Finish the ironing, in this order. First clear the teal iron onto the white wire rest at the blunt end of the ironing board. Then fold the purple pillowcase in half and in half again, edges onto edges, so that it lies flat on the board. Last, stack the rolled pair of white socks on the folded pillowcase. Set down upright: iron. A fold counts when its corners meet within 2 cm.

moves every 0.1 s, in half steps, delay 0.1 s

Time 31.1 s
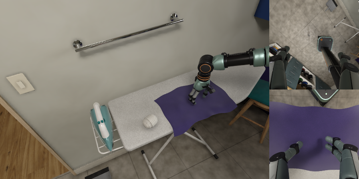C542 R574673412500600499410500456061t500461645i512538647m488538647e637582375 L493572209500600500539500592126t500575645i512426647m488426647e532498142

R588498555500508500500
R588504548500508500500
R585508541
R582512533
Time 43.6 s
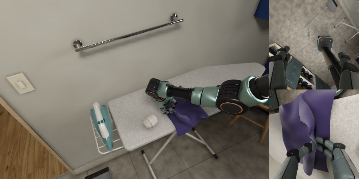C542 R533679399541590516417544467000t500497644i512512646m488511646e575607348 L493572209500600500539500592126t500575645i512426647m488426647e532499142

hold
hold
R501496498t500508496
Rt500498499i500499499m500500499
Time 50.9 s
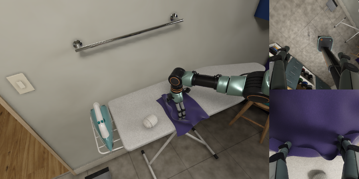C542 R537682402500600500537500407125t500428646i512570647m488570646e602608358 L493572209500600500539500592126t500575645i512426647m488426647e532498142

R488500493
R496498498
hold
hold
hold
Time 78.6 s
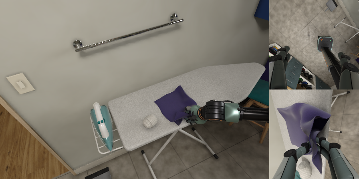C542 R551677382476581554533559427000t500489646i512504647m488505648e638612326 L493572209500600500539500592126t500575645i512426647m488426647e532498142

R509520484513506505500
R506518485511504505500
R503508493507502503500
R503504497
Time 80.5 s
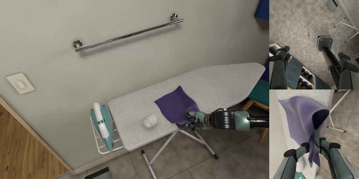C542 R552680379462574555542567439000t500489646i512504647m488505648e644610321 L493572209500600500539500592126t500575645i512426647m488426647e532498142

R504498502500482500500
R501496503499480502500
R502498501499480502500
R502498501500484500500
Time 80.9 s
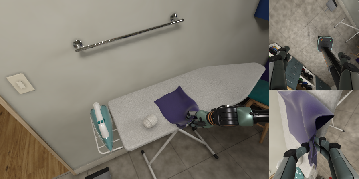C542 R552680379455574550549567445000t500489646i512504647m488505648e648607326 L493572209500600500539500592126t500575645i512426647m488426647e532498142

R502498501500488500500
R502498501498492499500
hold
hold
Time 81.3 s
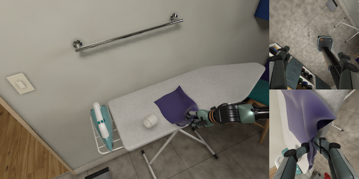C542 R552680379451574546554567449000t500490646i512504647m488505648e650605330 L493572209500600500539500592126t500575645i512426647m488426647e532498142

hold
R498492506497502497500
R495486511491502492500
R493480517488500488500
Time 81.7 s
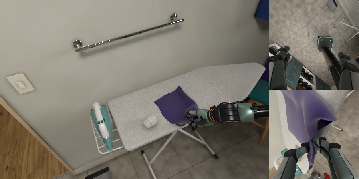C542 R552679379453576545555565448000t500490646i512504647m488505648e650604331 L493572209500600500539500592126t500575645i512426647m488426647e532498142

R492478518487500486500
R491478520487502486500
R491476520487502486500
R493476521485502485500
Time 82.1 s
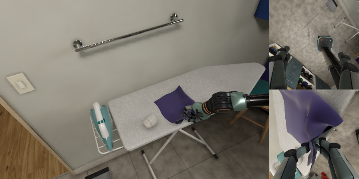C542 R550675383461584537560554441000t500490646i512504647m488505648e647603341 L493572209500600500539500592126t500575645i512426647m488426647e532498142

R492474523487502486500
R489472526487502486500
R489472526487502486500
R489470530485502485500
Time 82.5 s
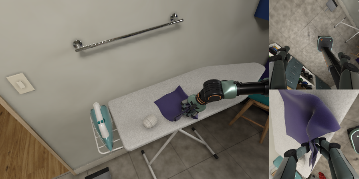C542 R548671387469590530564543436000t500490646i512504647m488505648e642601352 L493572209500600500539500592126t500575645i512426647m488426647e532498142

R489468532485504485500
R488468534486502487500
R488470534486502487500
R485472539487502486500
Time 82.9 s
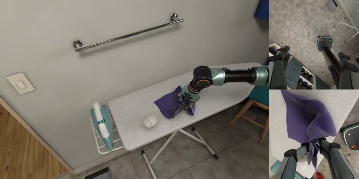C542 R546665393480596521567529431000t500490646i512504647m488505648e634599362 L493572209500600500539500592126t500575645i512426647m488426647e532498142

R484476543487500486500
R485486541489500489500
R487494536492500492500
R491498520
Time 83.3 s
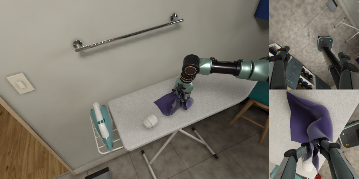C542 R542661403489599511568515429000t500490646i512504647m488505648e624599367 L493572209500600500539500592126t500575645i512426647m488426647e532498142

hold
hold
hold
hold
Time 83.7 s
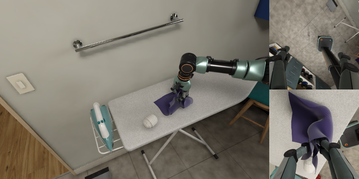C542 R541661404490599510569514429000t500490646i512504647m488505648e620599367 L493572209500600500539500592126t500575645i512426647m488426647e532499142

R502498501
hold
hold
hold
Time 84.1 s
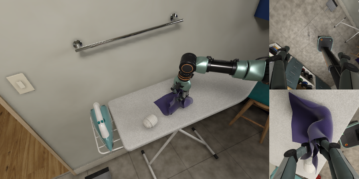C542 R541661404490599510569514429000t500490646i512504647m488505648e620599367 L493572209500600500539500592126t500575645i512426647m488426647e532498142

R496506516498502499500
R491514531494506498500
R487522540493508495500
R485528541495508496500
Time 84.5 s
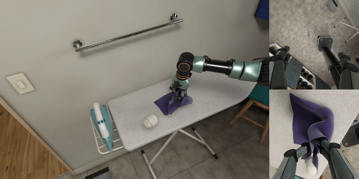C542 R540663409492599508567511427000t500490646i512504647m488505648e616600367 L493572209500600500539500592126t500575645i512426647m488426647e532498142

R485534539495508496500
R490538535495510496500
R491534527497510497500
R496526520499508497500
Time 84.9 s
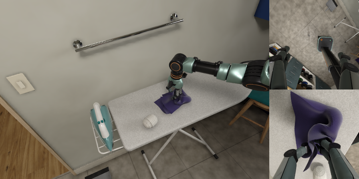C542 R537670417496600504562506422000t500490646i512504647m488505648e604602367 L493572209500600500539500592126t500575645i512426647m488426647e532498142

R498514510
hold
hold
hold
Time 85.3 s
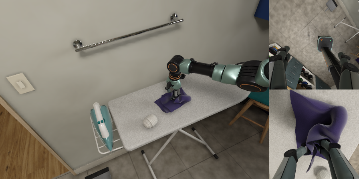C542 R536673419497600504560505420000t500490646i512504647m488505648e599602367 L493572209500600500539500592126t500575645i512426647m488426647e532499142

hold
hold
hold
hold
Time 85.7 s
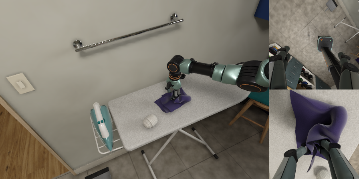C542 R536673419497600504560505420000t500490646i512504647m488505648e599602367 L493572209500600500539500592126t500575645i512426647m488426647e532499142

hold
R499506502498504499500
R497514503496508498500
R494516504497508497500
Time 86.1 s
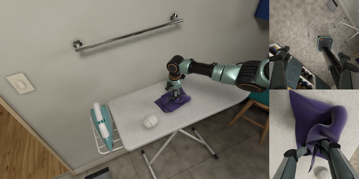C542 R536674419497600503559504419000t500490646i512504647m488505648e598602367 L493572209500600500539500592126t500575645i512426647m488426647e532499142

R495516502499506497500
R497508501498504499500
hold
hold
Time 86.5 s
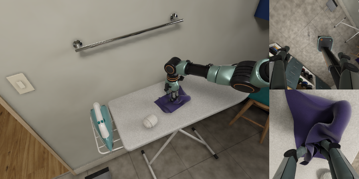C542 R534677419499600501556502417000t500490646i512504647m488505648e593602366 L493572209500600500539500592126t500575645i512426647m488426647e532498142

hold
hold
R502498501
Rt500510495i500494497m500493496
R503496499t500498498i500506499m500505498
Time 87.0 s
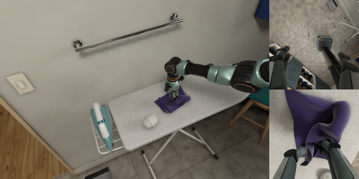C542 R535677419499600501556502417000t500490646i512504647m488505648e593601366 L493572209500600500539500592126t500575645i512426647m488426647e532499142

R503496499t500487499i500517499m500516499
R503494499t500485500i500519500m500519500
Rt500487500i500516500m500515500
Rt500494500i500508500
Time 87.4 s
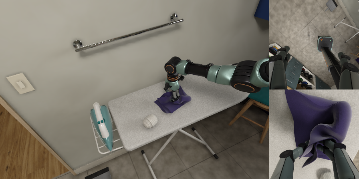C542 R535676420499600501556502417020t500480645i512517646m488517647e594601367 L493572209500600500539500592126t500575645i512426647m488426647e532499142

R501496498
R501494498
R502492501
R502484501
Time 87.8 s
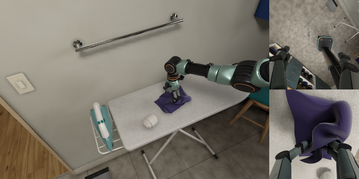C542 R535676419499600501556502417033t500474645i512524646m488525646e594601367 L493572209500600500539500592126t500575645i512426647m488426647e532499142

R502474501
R502466501
R501462503502500501500
R499458497504504502500
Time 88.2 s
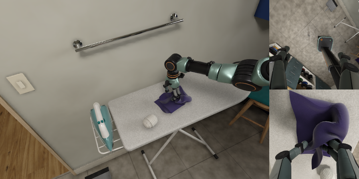C542 R535671420498600502556502417033t500474645i512524646m488525646e595601368 L493572209500600500539500592126t500575645i512426647m488426647e532499142

R500456489507508503500
R500460480511514505500
R500464474513516505500
R501468472515518506500
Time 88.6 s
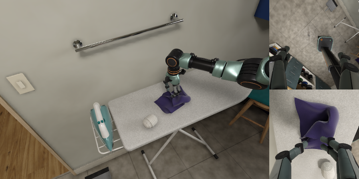C542 R534664419497600506552506415033t500474645i512524646m488525646e601601368 L493572209500600500539500592126t500575645i512426647m488426647e532499142

R500468474514518508500
R499474478512516507500
R499480482508510506500
R500488489506506502500
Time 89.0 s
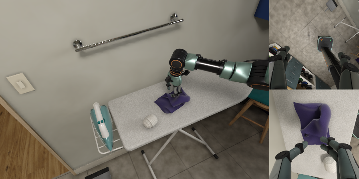C542 R534657413493598518539519410033t500474645i512524646m488525646e608602367 L493572209500600500539500592126t500575645i512426647m488426647e532498142

R502494496502502501500
hold
hold
R501500498502508501500t500496500i500505500m500504500
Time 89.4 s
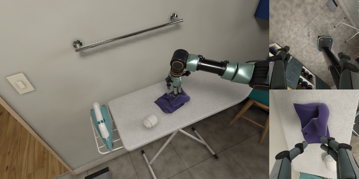C542 R533656412492598520537521409033t500474645i512524646m488525646e610602366 L493572209500600500539500592126t500575645i512426647m488426647e532498142

R501502498506516501500t500487500i500513500m500513500
R500504496509522499500t500480500i500521500m500521500
R498506495510526498500t500481500i500519500m500519500
R496506494512530498500
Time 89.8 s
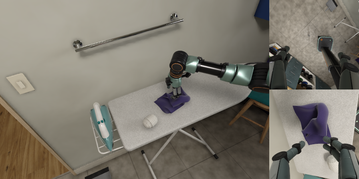C542 R533657412494597524528524407056t500463646i512536647m488536647e609604364 L493572209500600500539500592126t500575645i512426647m488426647e532498142

R498506495512532498500
R500506496511532500500
R500506496511532500500
R498506495512530498500
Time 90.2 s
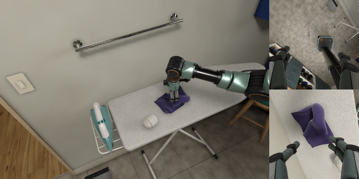C542 R533658411501595531507531405079t500451646i512548647m488547647e604608359 L493572209500600500539500592126t500575645i512426647m488426647e532498142

R498506495512530498500
R498508495512532498500
R498508495511530500500
R498506495511530500500
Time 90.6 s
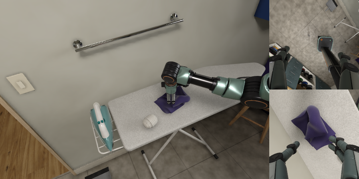C542 R532660411510592538486539409080t500451646i512548647m488547647e598611354 L493572209500600500539500592126t500575645i512426647m488426647e532499142

R500506496512530498500
R497506497512530498500
R497506497511528500500
R499504497509524499500
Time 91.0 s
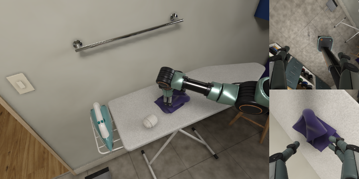C542 R531661410519589542468546417080t500451646i512548647m488547647e591612350 L493572209500600500539500592126t500575645i512426647m488426647e532499142

R501502498507518499500
hold
R503500499502502501500
hold
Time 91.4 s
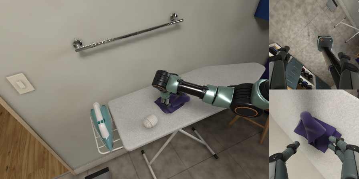C542 R531662409525587543457550424080t500451646i512548647m488547647e587612348 L493572209500600500539500592126t500575645i512426647m488426647e532499142

hold
R506514492505500498500
R508530486509500495500
R512542483511500494500
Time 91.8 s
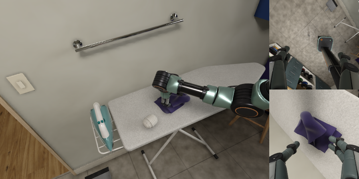C542 R531662409525586544457550425080t500451646i512548647m488547647e588612347 L493572209500600500539500592126t500575645i512426647m488426647e532499142

R510540491510500496500
R511536500
R512526512
R516516520
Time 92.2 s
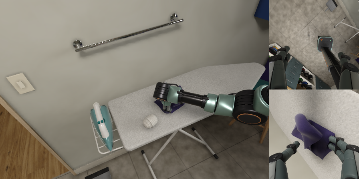C542 R533672407528582550459557429080t500451646i512548647m488547647e587614342 L493572209500600500539500592126t500575645i512426647m488426647e532499142

R518506525
R519498528500500500500
R519496528
R518496525
